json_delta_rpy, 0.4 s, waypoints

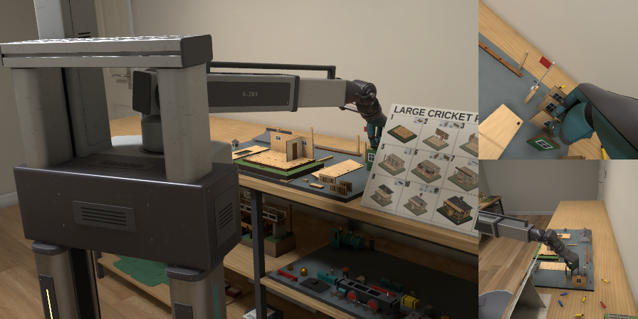R 703 -365 83, 0 0 -100, 92 -40 0, 1, tips 15 38 122, 24 53 121, 6 54 123, -9 31 78, -18 32 69. Base. Camera -1029 -689 550, 87 41 -27, 42 -91 -5

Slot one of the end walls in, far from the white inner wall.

{"arm": {"position": {"x": 0.0, "y": 0.0, "z": 2.0}, "rotation": {"roll": -0.4, "pitch": -0.8, "yaw": -0.2}, "grip": 0.00, "thumb": {"thumb_x": 1.1, "thumb_y": 11.0, "thumb_z": -3.4}, "index": {"index_x": -0.7, "index_y": -3.7, "index_z": -1.6}, "middle": {"middle_x": -0.1, "middle_y": -4.9, "middle_z": -2.4}, "ring": {"ring_x": 0.1, "ring_y": -1.3, "ring_z": -5.5}, "little": {"little_x": 1.7, "little_y": -0.8, "little_z": -7.1}}, "base": {"forward": 0.1, "left": 0.1, "turn_left": 0.0}}
